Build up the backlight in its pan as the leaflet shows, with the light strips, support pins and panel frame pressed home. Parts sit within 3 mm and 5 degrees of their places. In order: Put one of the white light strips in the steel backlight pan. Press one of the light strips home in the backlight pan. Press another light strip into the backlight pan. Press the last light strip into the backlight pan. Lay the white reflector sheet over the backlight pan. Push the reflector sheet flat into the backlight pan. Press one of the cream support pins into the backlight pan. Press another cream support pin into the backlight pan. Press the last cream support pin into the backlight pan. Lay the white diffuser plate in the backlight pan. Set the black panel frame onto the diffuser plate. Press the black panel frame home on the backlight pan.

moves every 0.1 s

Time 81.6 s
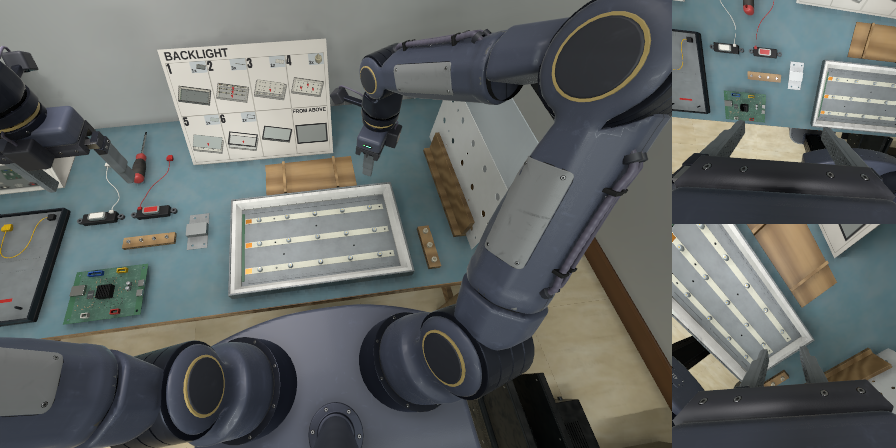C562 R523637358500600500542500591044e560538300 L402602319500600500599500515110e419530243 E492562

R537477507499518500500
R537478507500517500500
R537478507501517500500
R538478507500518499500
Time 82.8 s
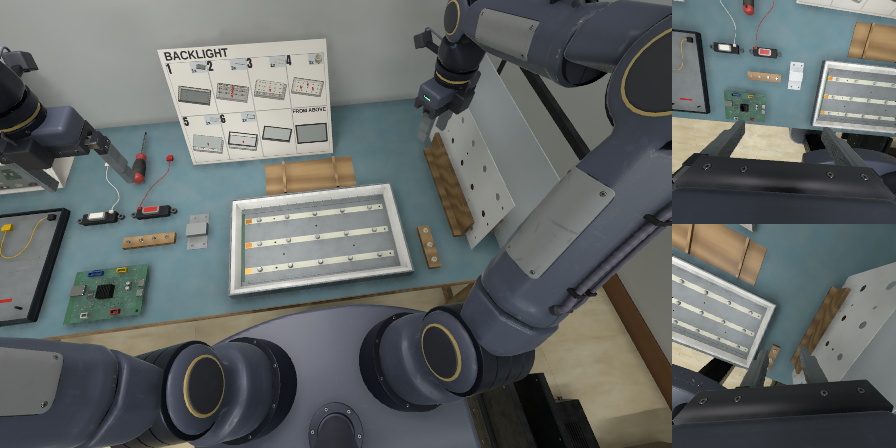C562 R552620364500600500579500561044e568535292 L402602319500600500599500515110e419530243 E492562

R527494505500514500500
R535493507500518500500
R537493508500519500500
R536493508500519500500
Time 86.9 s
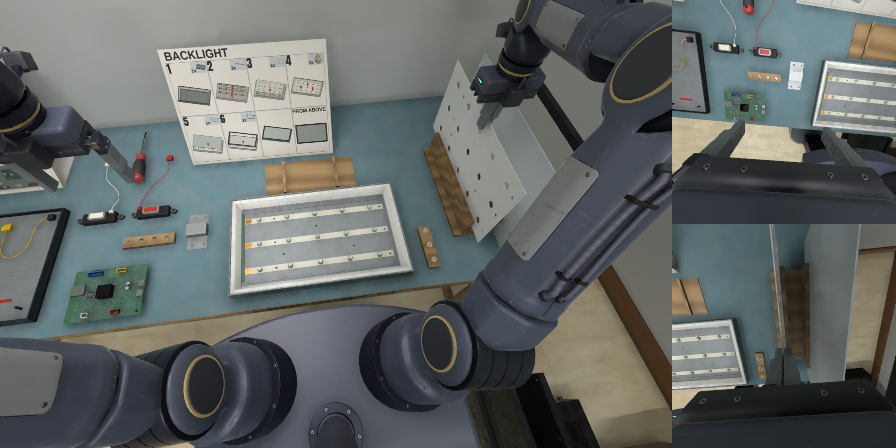C562 R581622371500600500599500514001e572539297 L402602319500600500599500515110e419530243 E492562

R500469499
R500471499
R500481499
hold
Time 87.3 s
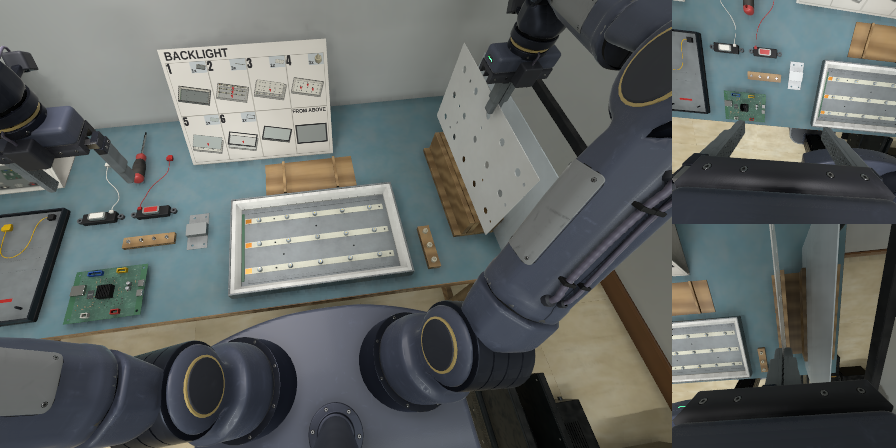C562 R581611371500600500599500514001e572537294 L402602319500600500599500515110e419530243 E492562

hold
hold
hold
R486496493500498500500
R473493487500496500500
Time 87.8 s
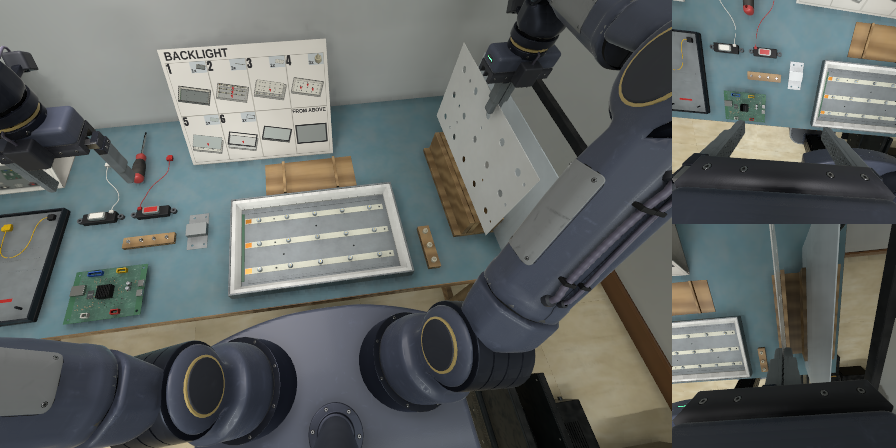C562 R579611370500600500599500514001e571537293 L402602319500600500599500515110e418530243 E492562

R465493481500490500500
R468496478500485501500
R468498476499482502500
R468498475499482503500
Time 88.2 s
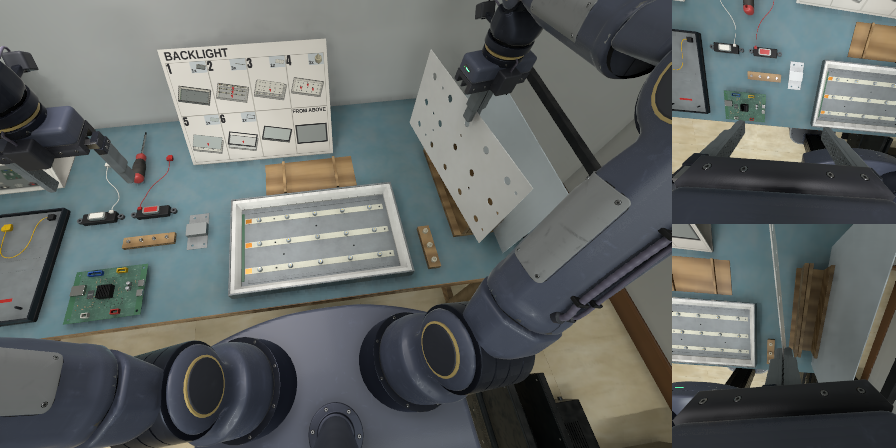C562 R566609362499600500595501532001e571533286 L402602319500600500599500515110e419530243 E492562

R468499475499482503500
R468499477499482503500
R469500481498483503500
R470501484497483503500
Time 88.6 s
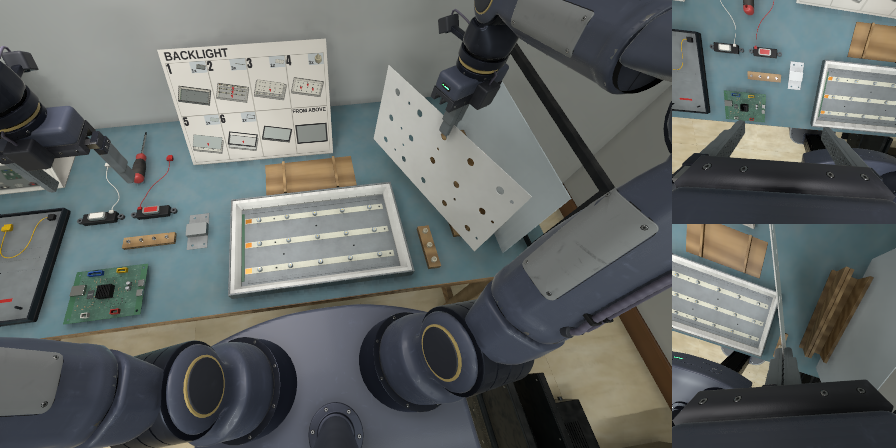C562 R553609354495600497583505555001e571532281 L402602319500600500599500515110e419530243 E492562

R470501485496483503500
R470501485496483504500
R470501486496483504500
R471502486496483504500
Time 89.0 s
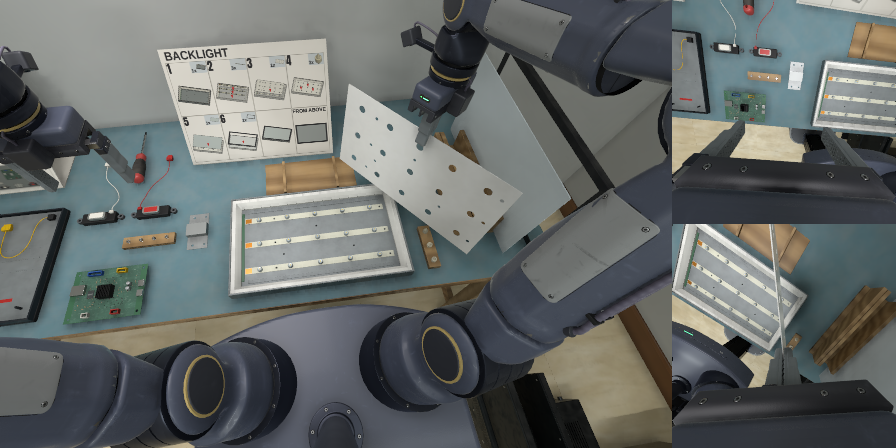C562 R540610348492599490567513573001e570532282 L402602319500600500599500515110e419530243 E492562

R471502486496483503500
R470502486496483503500
R469503487496483503500
R469504489495484503500
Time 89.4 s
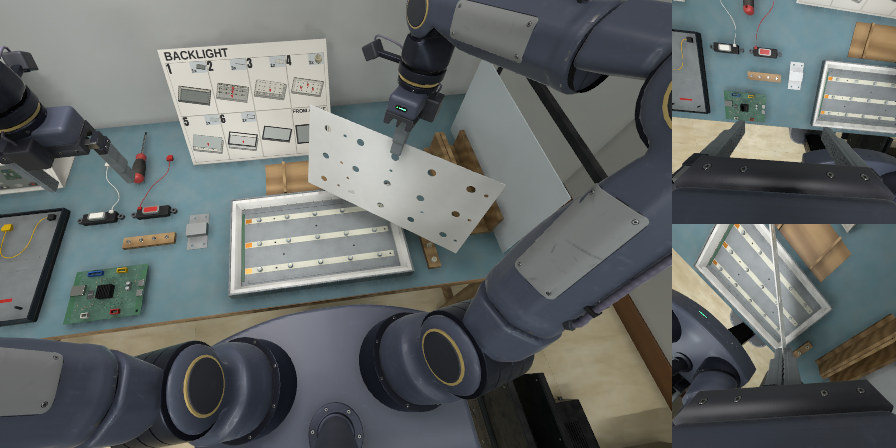C562 R528611343491598483547520586001e567532286 L402602319500600500599500515110e419530243 E492562

R468506491494484502500
R467506492494484502500
R468506491494484502500
R468506491494483502500
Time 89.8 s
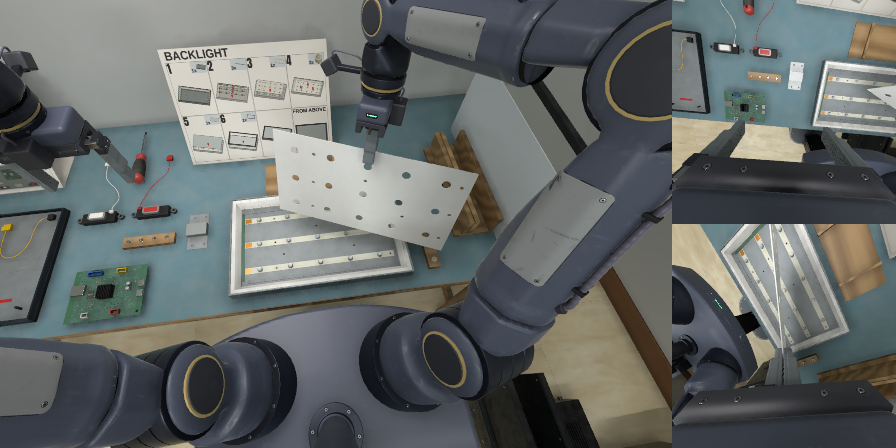C562 R515614339494596472526528592001e562534294 L402602319500600500599500515110e419530243 E492562

R468506491494483502500
R469507492494484502500
R469513490493486502500
R469520490492488501500
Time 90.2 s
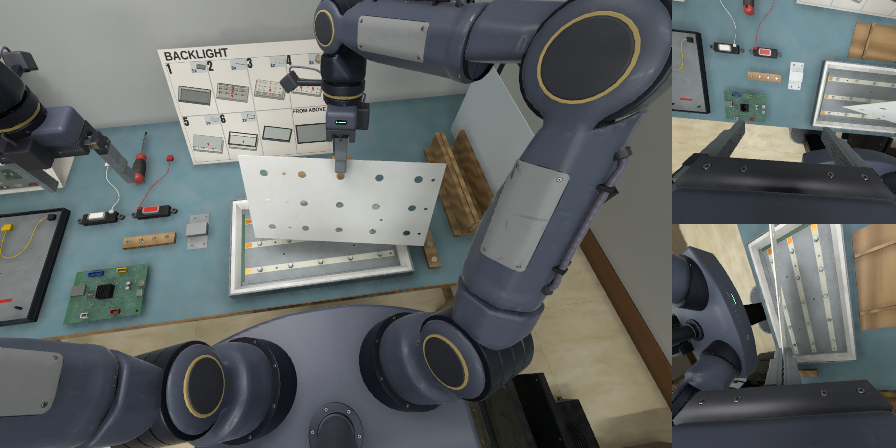C562 R502618336499593463503537593001e553539303 L402602319500600500599500515110e419530243 E492562

R467524488490488500500
R469524489490489500500
R479522491493492500500
R491519495496496500500
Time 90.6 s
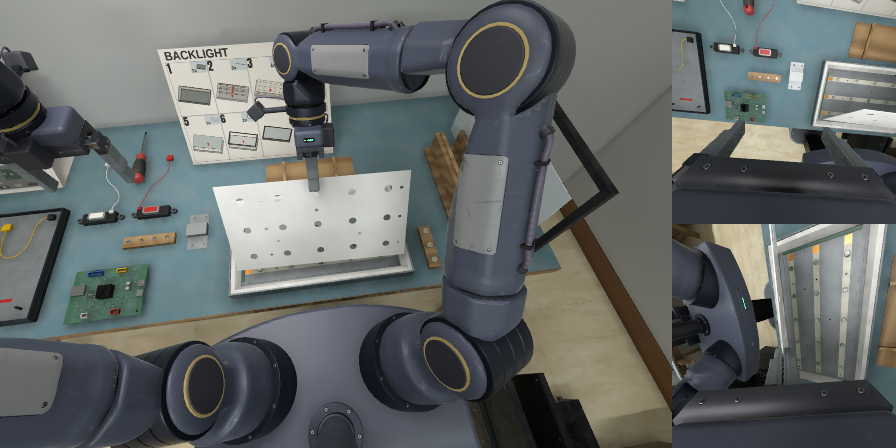C562 R490627332506587452490549587001e543546314 L402602319500600500599500515110e419530243 E492562

R498518498496499500500
R499518499496500500500
R500517499
R501516497
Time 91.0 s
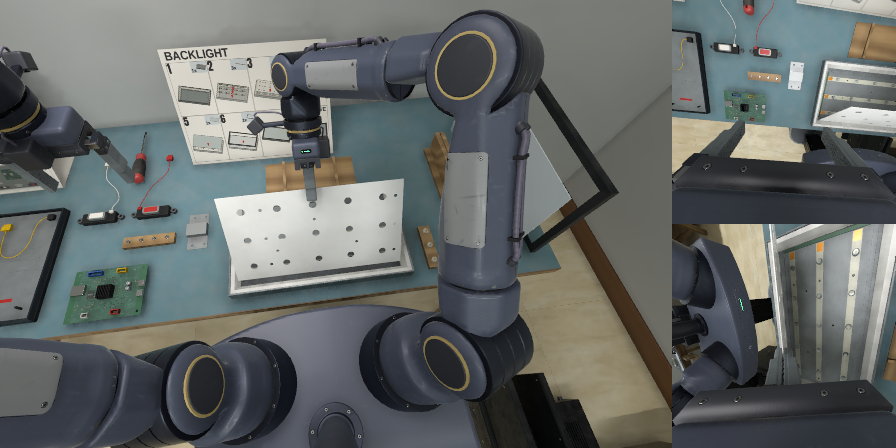C562 R489635332507585448489553584001e540551318 L402602319500600500599500515110e419530243 E492562

R502510497
hold
hold
hold
R502501499500499500500
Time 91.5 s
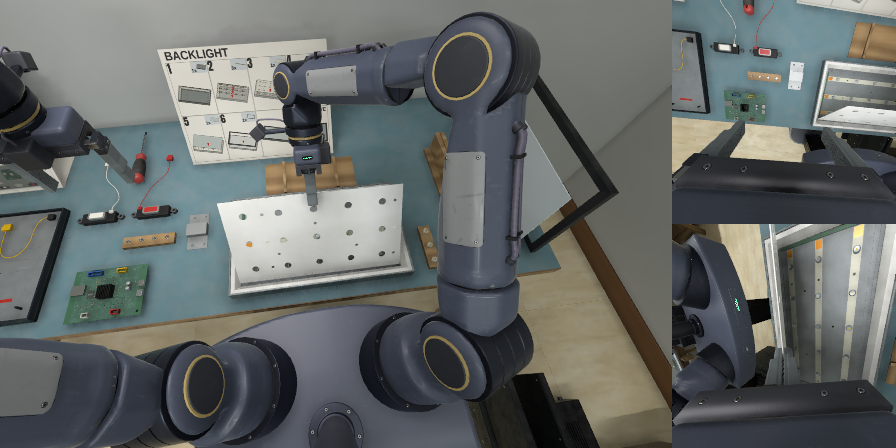C562 R489638331507585448489553584001e540551319 L402602319500600500599500515110e419530243 E492562

R503503498
R503505497
R502504498
R501502499
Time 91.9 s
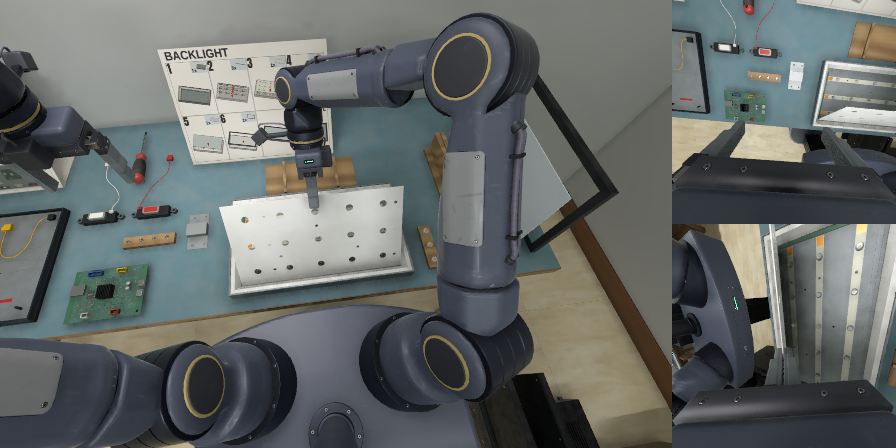C562 R490640331507585448488553584001e540552319 L402602319500600500599500515110e419530243 E492562

hold
hold
R501499499500500499523
hold
R501500499
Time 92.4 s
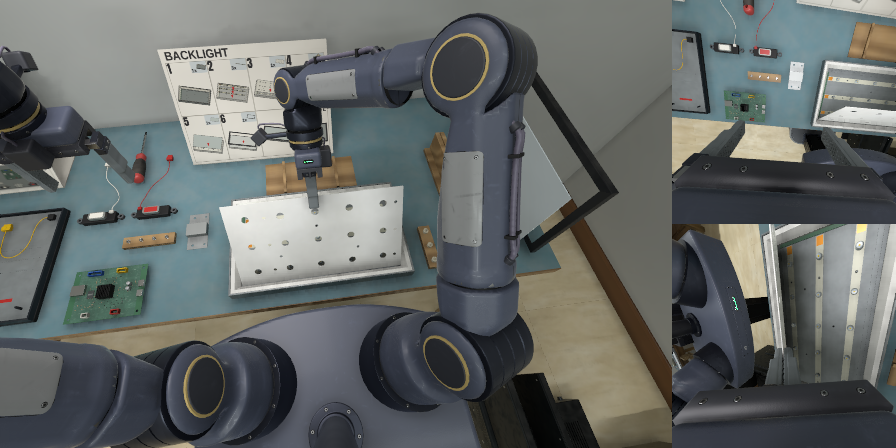C562 R490640331508585448489553584001e539552319 L402602319500600500599500515110e419530243 E492562

hold
R501500499500499500500
hold
hold
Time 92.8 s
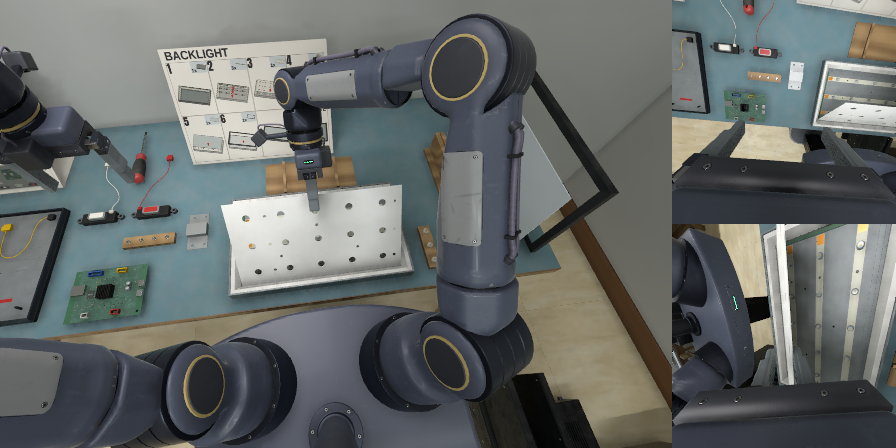C562 R490640331508585448488553584024e539552319 L402602319500600500599500515110e419530243 E492562

R500502503
R499505508
R499509513
R499512515
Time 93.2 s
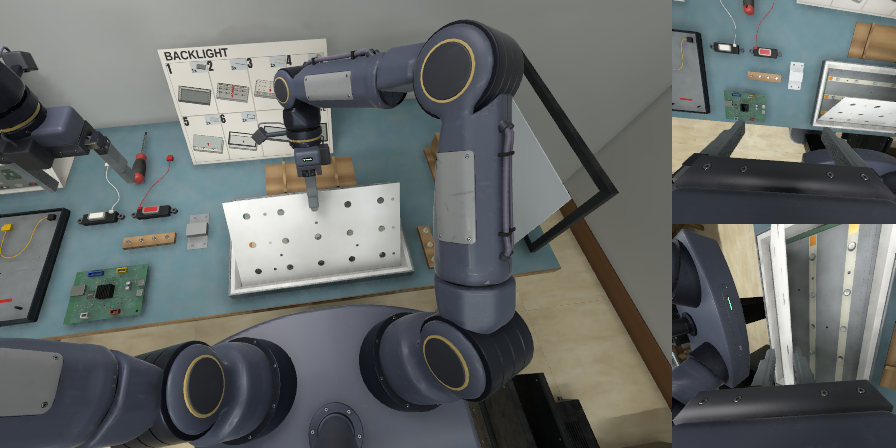C562 R489643335508585448488553584024e538555321 L402602319500600500599500515110e419530243 E492562

R499513516
R499514515
R499515515
R499516514
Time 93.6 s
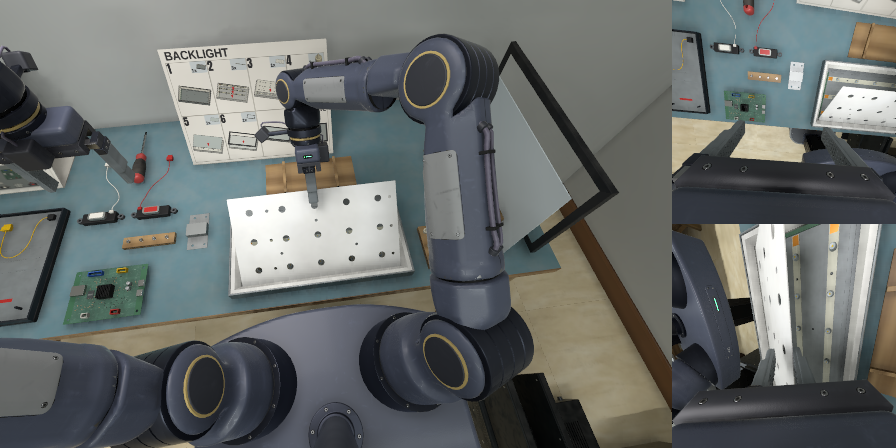C562 R488649341508585447488553584024e535561325 L402602319500600500599500515110e419530243 E492562

R499516514
R499517513
R499517511
R499517511
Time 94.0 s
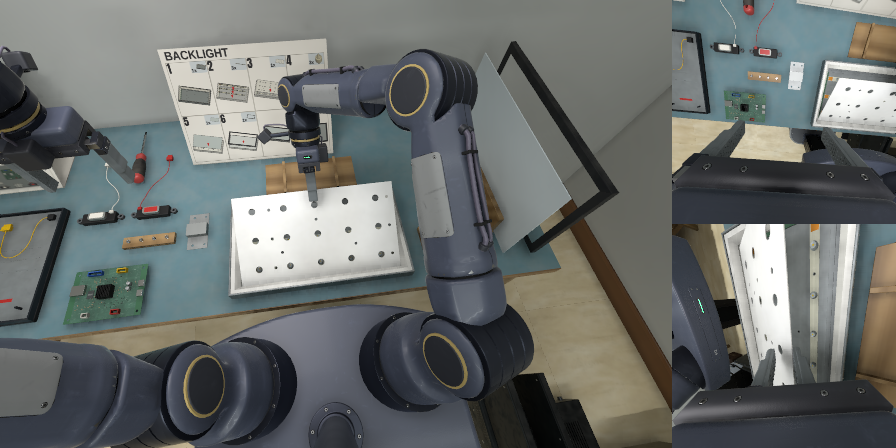C562 R487656347508585447488553584024e532567329 L402602318500600500599500515110e419530243 E492562

R499517510
R499518510
R500518508
R500515506
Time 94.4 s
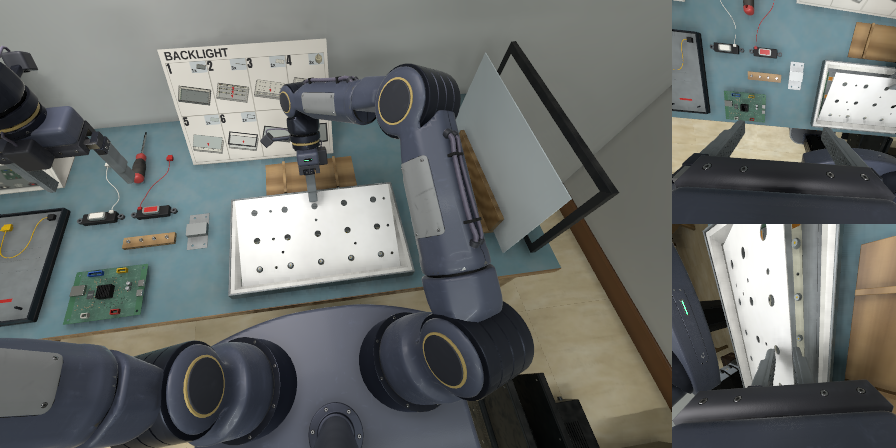C562 R487663351508585447488553584024e530574332 L402602318500600500599500515110e419530243 E492562

R500509503
hold
hold
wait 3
R502499499
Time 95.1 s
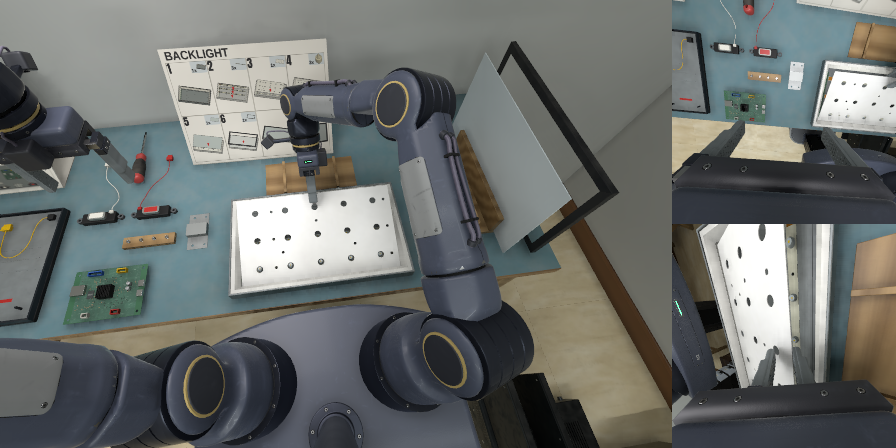C562 R487665351508585448488553584024e529576333 L402602318500600500599500515110e419530243 E492562

hold
hold
hold
R501504501
R501509502
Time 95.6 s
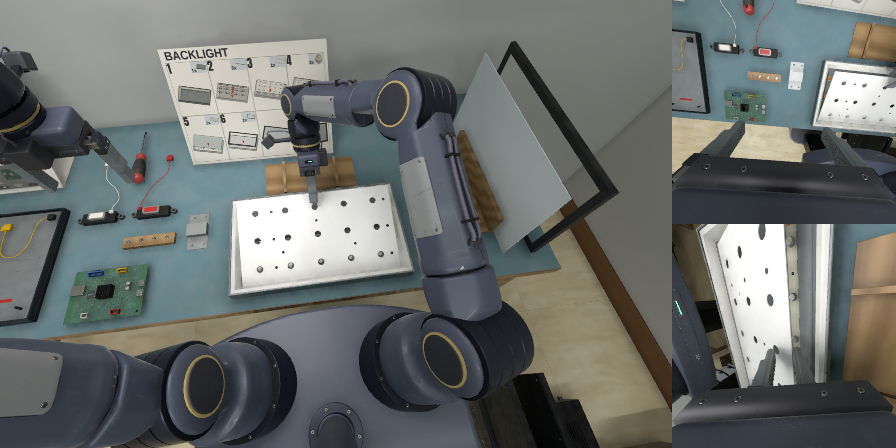C562 R487666352508585448488553584024e529576333 L402602318500600500599500515110e419530243 E492562

R501512503
R500511503
R500509503
R500508502
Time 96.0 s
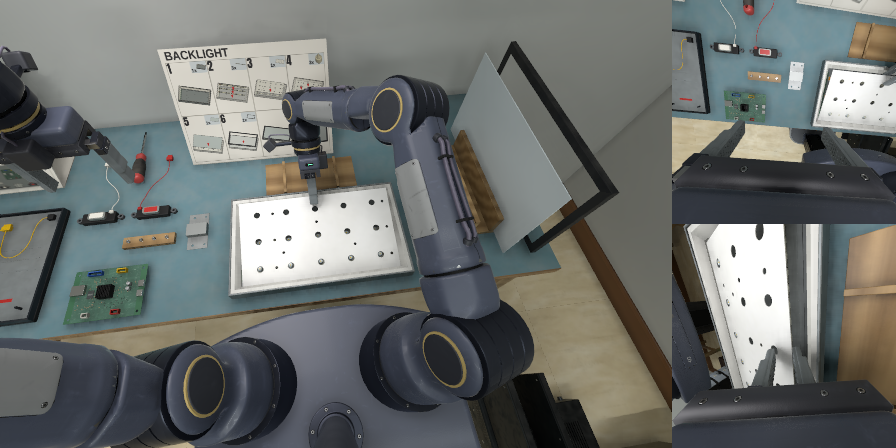C562 R487670353508585448488553584024e528580334 L402602318500600500599500515110e419530243 E492562

R501507502
R500505502
R500503502
R500502501
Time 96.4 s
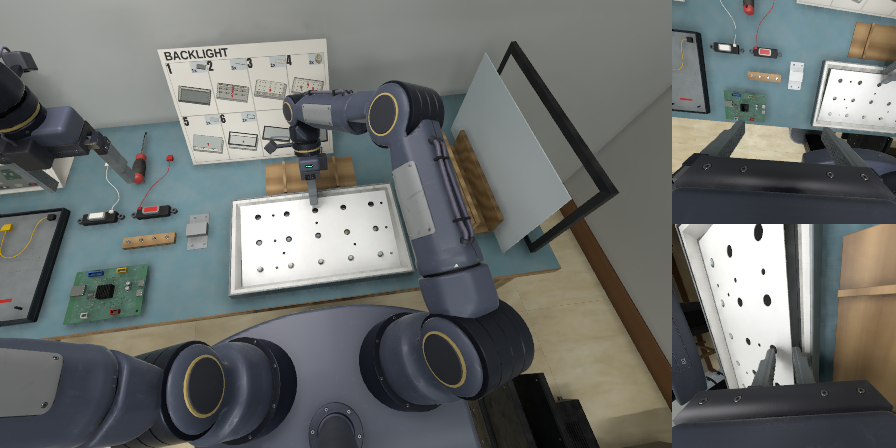C562 R487673354508585448488553584024e527583335 L402602318500600500599500515110e419530243 E492562

R500500501
R501498502
R501496502
R501495502
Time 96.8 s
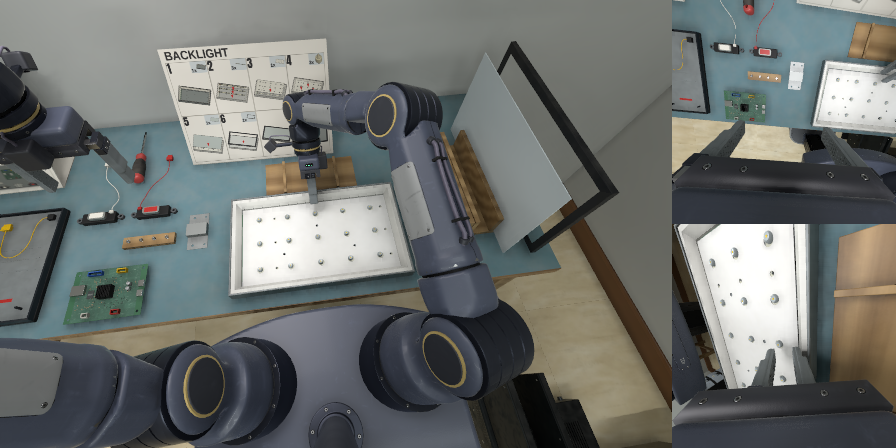C562 R486673355508585448488553584024e527583335 L402602318500600500599500515110e419530243 E492562

R500493502
R500491504
R499487507
R500484509
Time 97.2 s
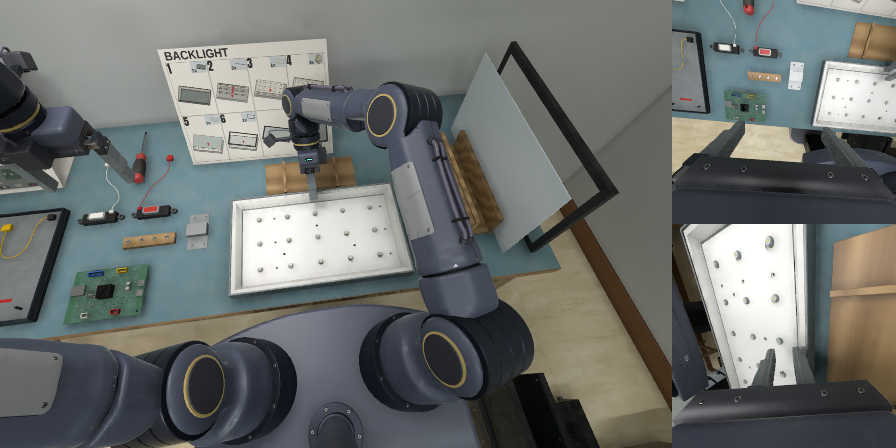C562 R486669357508585448488553584024e527583335 L402602318500600500599500515110e419530243 E492562

R500487507
hold
hold
hold
hold
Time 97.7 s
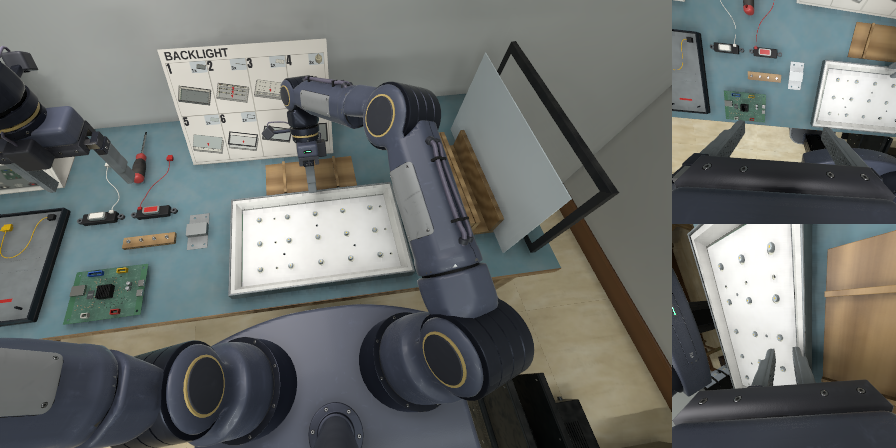C562 R486666359508585448488553584024e526583335 L402602318500600500599500515110e419530243 E492562

R511496498501500500504
R522492497502500501500
R528490497503501501500
R529491496
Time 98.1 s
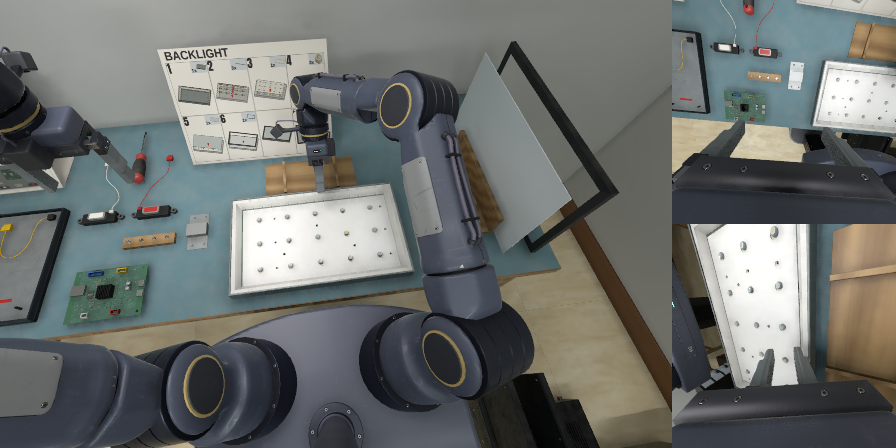C562 R492664359507586450488551585028e532577334 L402602318500600500599500515110e419530243 E492562

R535494494503500500500
R542498492505499501500
R546501490506500501500
R547501490505500501500
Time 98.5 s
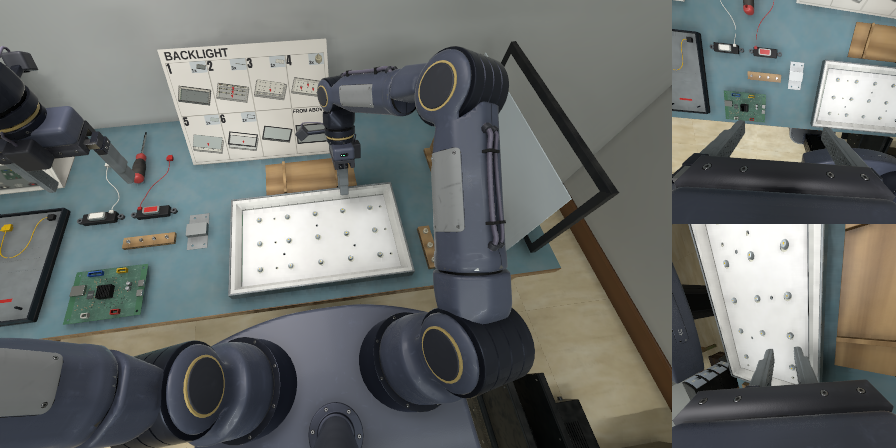C562 R508663356507589455487545588028e544567330 L402602318500600500599500515110e419530243 E492562

R546501490505500500500
R545501490505500500500
R546500490505500501500
R546500490505500501500
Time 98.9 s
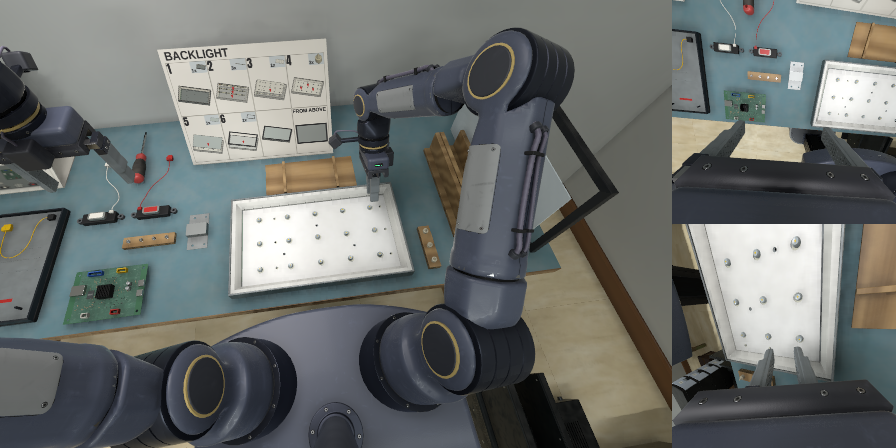C562 R527664352506592461487539591028e556559325 L402602318500600500599500515110e419530243 E492562

R547500489505500501500
R545500490505500500500
R545501490505500500500e520486482
R544501490505500500500
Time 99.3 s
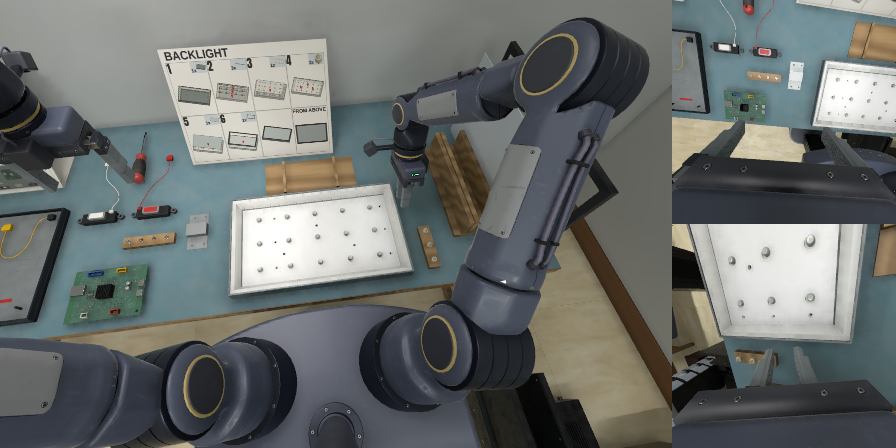C562 R546664348505595468487532594028e567553317 L402602319500600500599500515110e419530243 E492562

R527500493
R511500497502500500500
hold
hold
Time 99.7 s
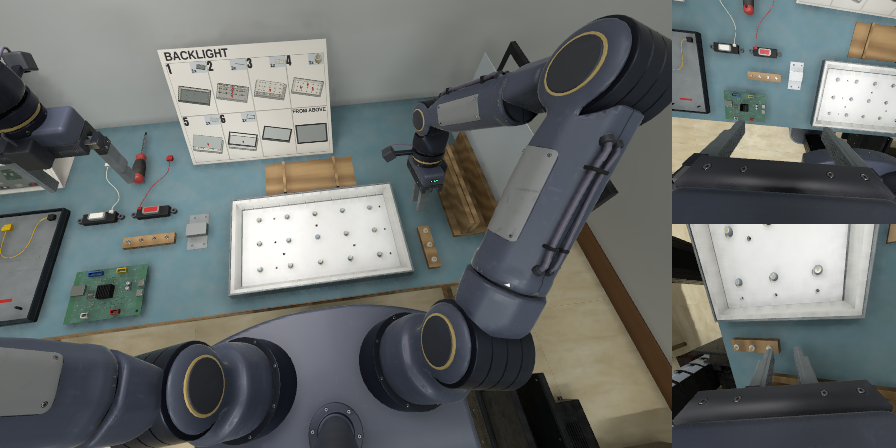C562 R553664347504596472487529595028e570551314 L402602319500600500599500515110e419530243 E492562

hold
hold
R499499499
hold
hold
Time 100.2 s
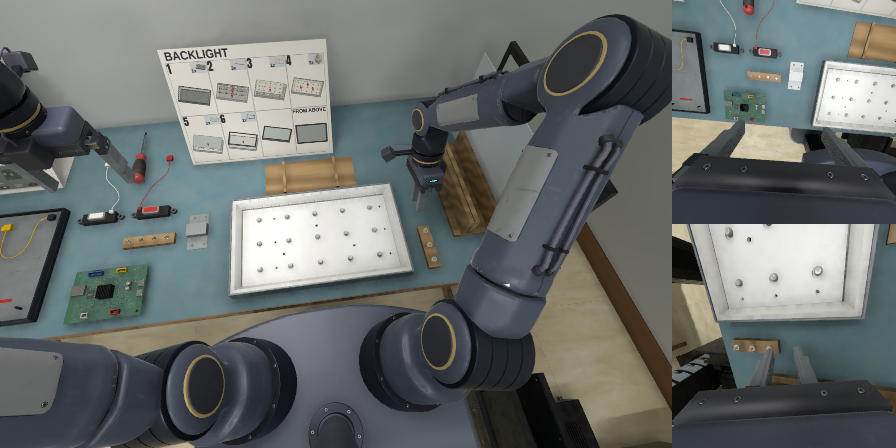C562 R552664347505596471487529595028e570551314 L402602319500600500599500515110e419530243 E492562

hold
R505503493504500501500
R511507487509500502500
R515508483512500502500
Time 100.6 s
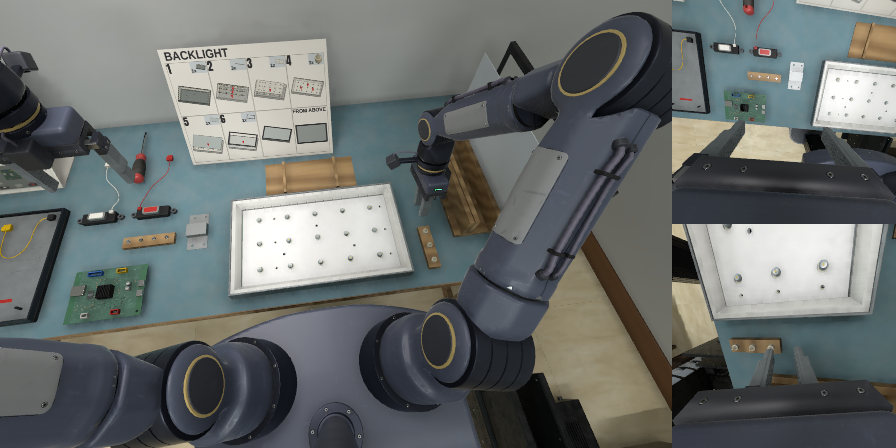C562 R555666344503598479486521597028e572549311 L402602319500600500599500515110e419530243 E492562

R515508482513500501500
R512513481515500502500
R508516480515500502500
R504511486510500502500
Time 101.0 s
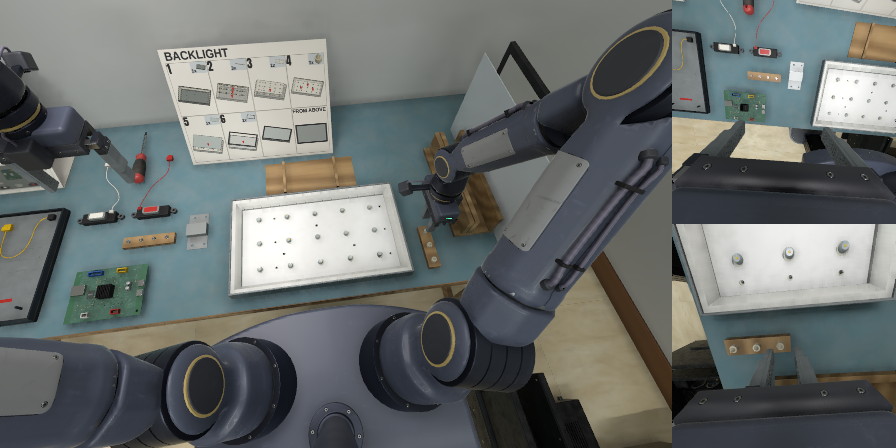C562 R559672336501600498486502599028e574544304 L402602319500600500599500515110e419530243 E492562

hold
hold
hold
R499508498
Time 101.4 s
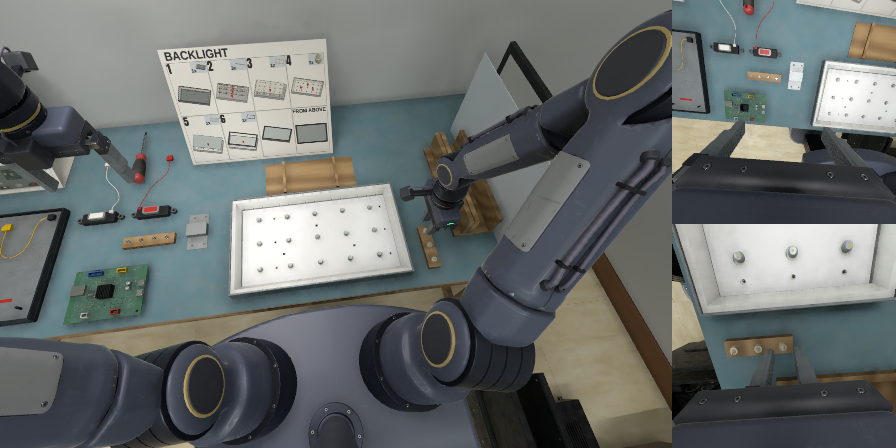C562 R559672336500600500486500599028e574544303 L402602319500600500599500515110e419530243 E492562

R499516497
R499516498
R500511499
R500505499
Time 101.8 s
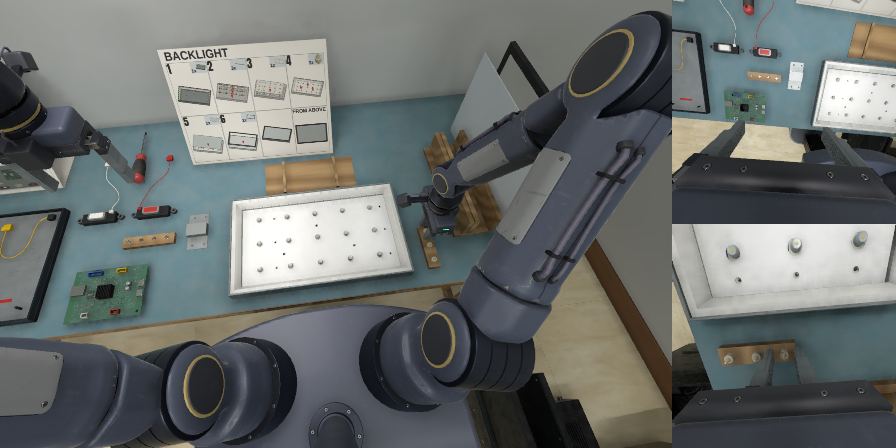C562 R559678335500600500486500599028e573547309 L402602319500600500599500515110e419530243 E492562

hold
hold
R500499499500500500492
hold
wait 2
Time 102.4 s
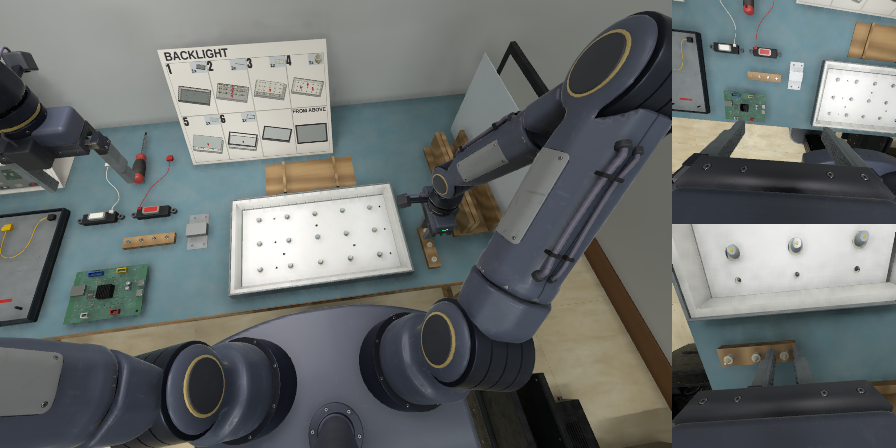C562 R559678335500600500486500599020e573547309 L402602319500600500599500515110e419530243 E492562

R500500499500500500492
R500500499500500500492
R500499499500500500493
R500499499500500500495
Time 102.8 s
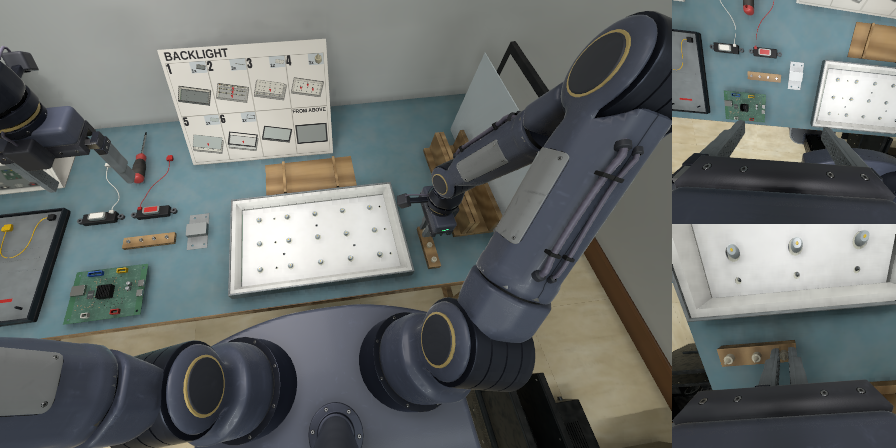C562 R559678335500600500486500599011e573547309 L402602319500600500599500515110e419530243 E492562

hold
R500500499500500500496
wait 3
R500496500
R500492500
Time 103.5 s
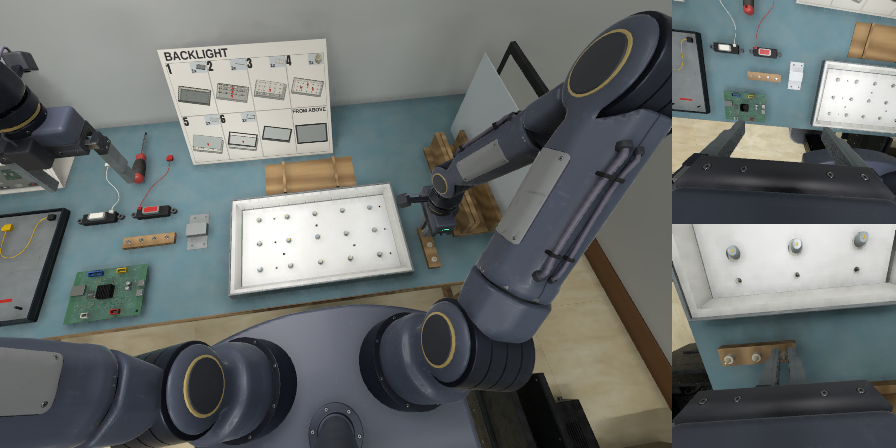C562 R559678335500600500486500599011e573547309 L402602319500600500599500515110e419530243 E492562

R501490499
R500490498
R498484499
R494478500
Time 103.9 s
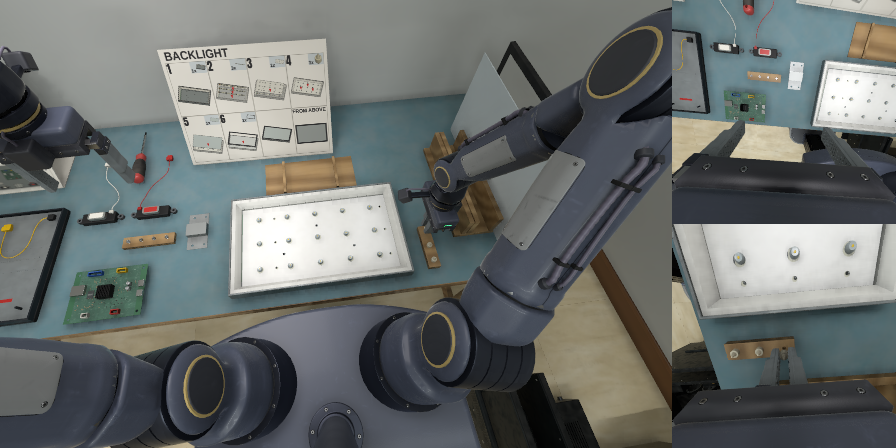C562 R559672335500600500486500599011e574544305 L402602319500600500599500515110e419530243 E492562

R482478501
R469483501
R457491502
R449497503
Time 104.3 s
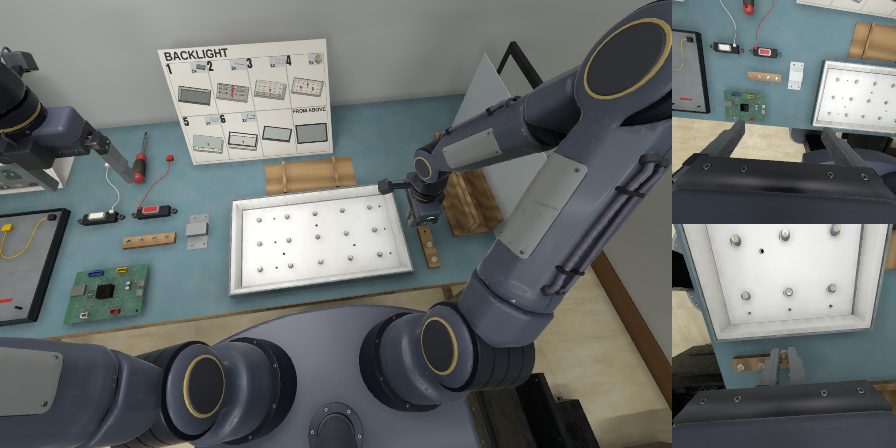C562 R545666336500600500486500599011e569541302 L402602319500600500599500515110e419530243 E492562

R447500503
R448501503
R448501503
R448501503
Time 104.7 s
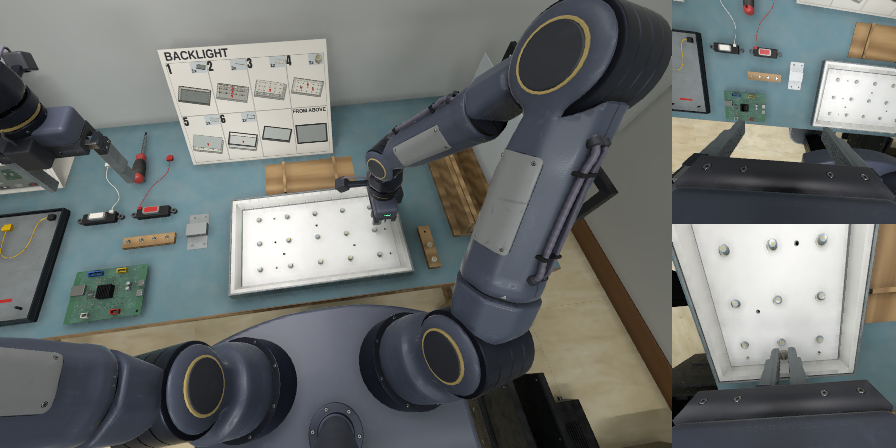C562 R523667338501600500486501599011e556542308 L402602319500600500599500515110e419530243 E492562

R449501503
R448501503
R449501503
R450502503
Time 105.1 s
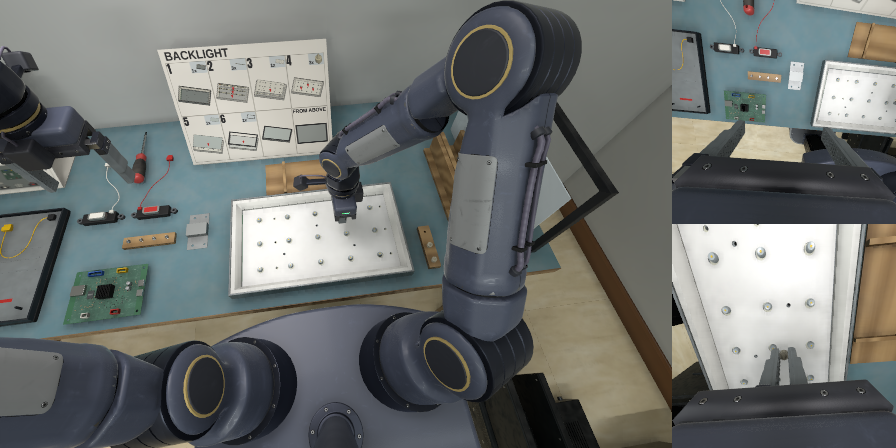C562 R502668339501600500486501599011e543546313 L402602319500600500599500515110e419530243 E492562

R455506502
R463511502
R477516501
R488518501
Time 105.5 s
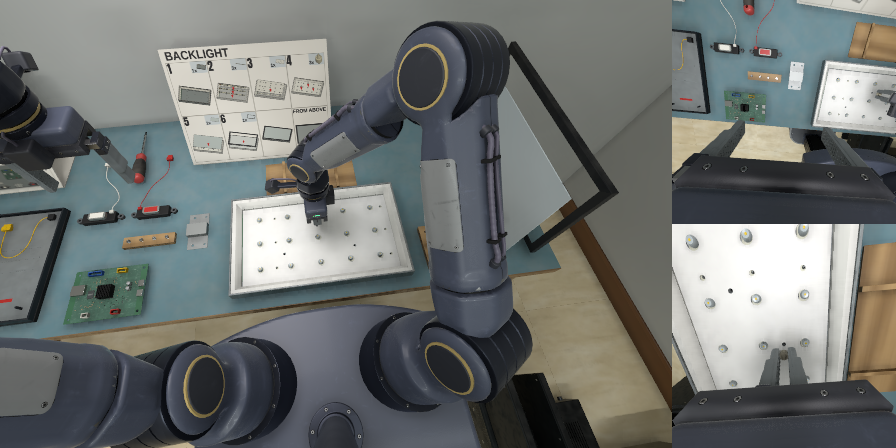C562 R489673340501600499486501599011e531552317 L402602319500600500599500515110e419530243 E492562

R497512500
hold
hold
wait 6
R501501500
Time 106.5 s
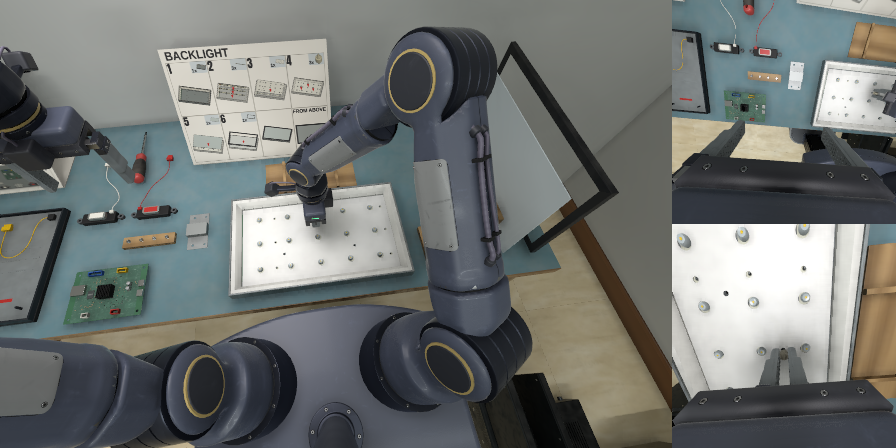C562 R488675340500600500486500599011e529553318 L402602319500600500599500515110e419530243 E492562

R501503499
R501504499
R501503499
R501503499
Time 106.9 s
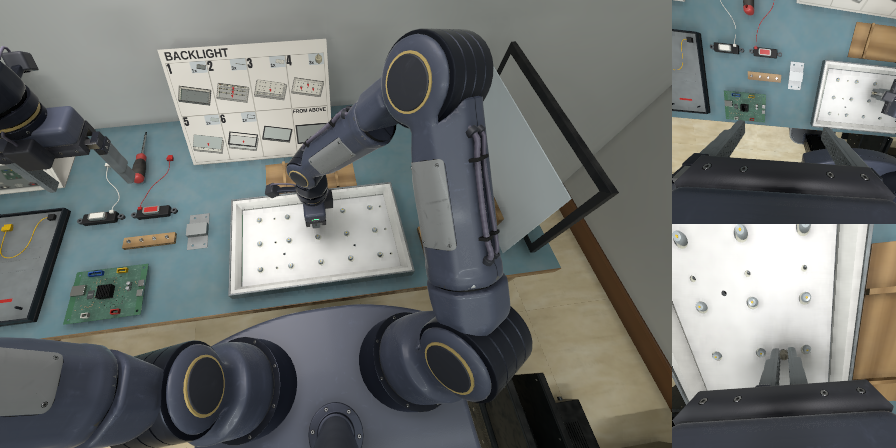C562 R488677340500600500486500599011e528554319 L402602319500600500599500515110e419530243 E492562

R501503499
hold
R501502499
R501503499
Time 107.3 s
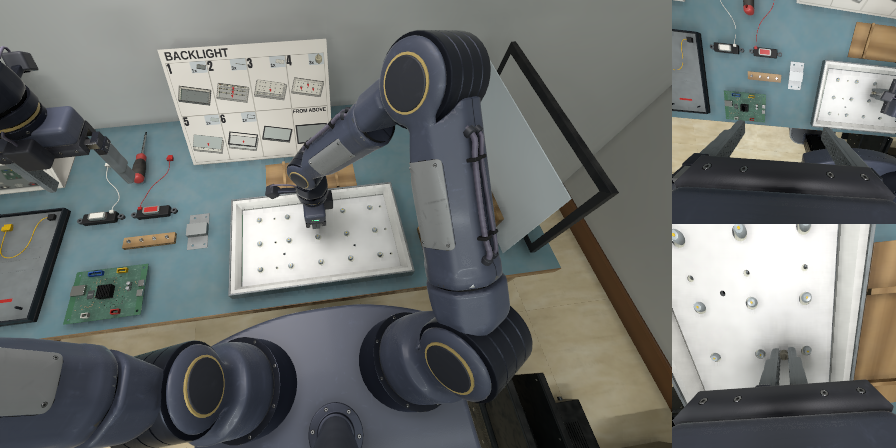C562 R488677340500600500486500599011e528555319 L402602319500600500599500515110e419530243 E492562

R501504499
R501505499
R501505499
R501505499
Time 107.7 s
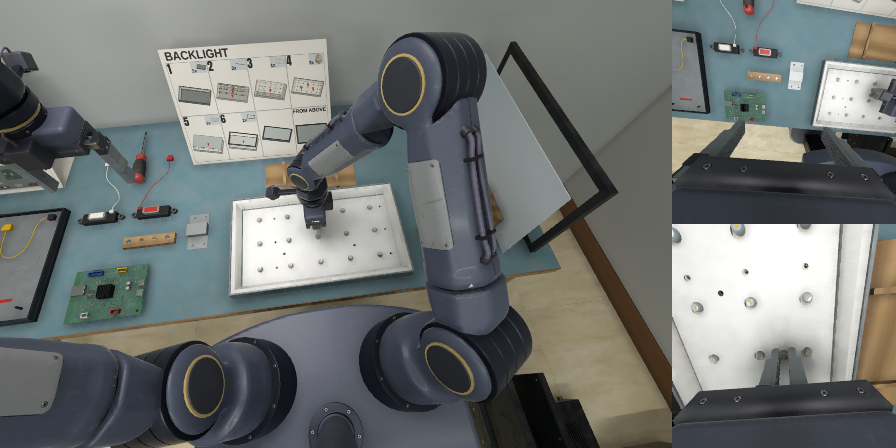C562 R488679340500600500486500599011e527556319 L402602319500600500599500515110e419530243 E492562

R501505499
R501505499
R501506499
hold
